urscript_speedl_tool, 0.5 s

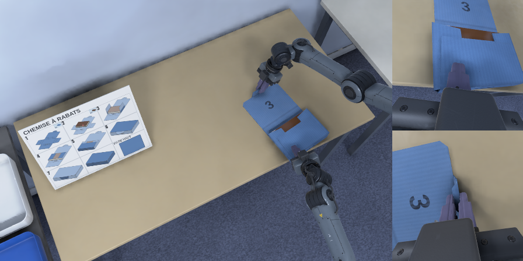R 282 1494 905, -27 94 -21, -58 2 82, 10. L 392 1465 605, -19 59 78, 92 -17 36, 0. Base. Camera 1520, 0 90 43, 100 0 0

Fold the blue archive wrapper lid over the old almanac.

speedl(in_tool([0.000, 0.000, 0.000, 0.00, 0.00, 0.00]), a=5) # right
rq_move(232) # right
speedl(in_tool([0.000, 0.000, 0.000, 0.00, 0.00, 0.00]), a=5) # left
rq_move(255) # left
set_base([0.000, 0.000, 0.000])
